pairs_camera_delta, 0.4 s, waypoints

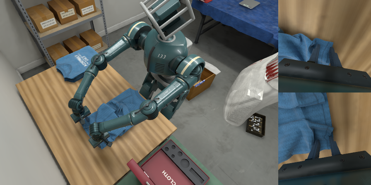R -363 196 1173, 2 62 79, -77 51 -39, 29. L -229 318 1084, 0 59 81, -75 53 -39, 29. Base. Camera 1871, 0 -60 -80

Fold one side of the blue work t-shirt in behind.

R: position x=+3 y=+0 z=+4 rotation rx=+0.8 ry=+0.7 rz=-0.6 grip=-1 | L: position x=+2 y=+1 z=+3 rotation rx=+0.7 ry=+0.5 rz=-0.4 grip=-1 | base forward=+0 left=+0 turn_left=+0.0
